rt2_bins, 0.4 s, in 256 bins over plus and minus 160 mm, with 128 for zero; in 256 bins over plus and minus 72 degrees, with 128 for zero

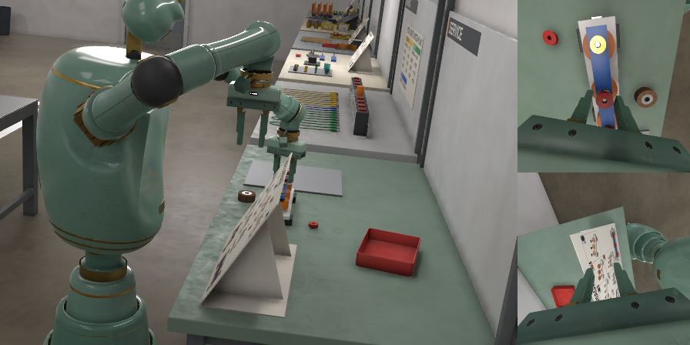R 384 -237 378, 0 0 -100, -100 4 0, 36. L 452 379 110, 0 0 -100, -94 35 0, 39. Base. Camera 489 -1731 769, -5 95 -30, 99 8 9

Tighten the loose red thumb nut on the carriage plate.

0 128 128 128 128 128 128 172 128 128 128 128 128 133 212 128 128 128
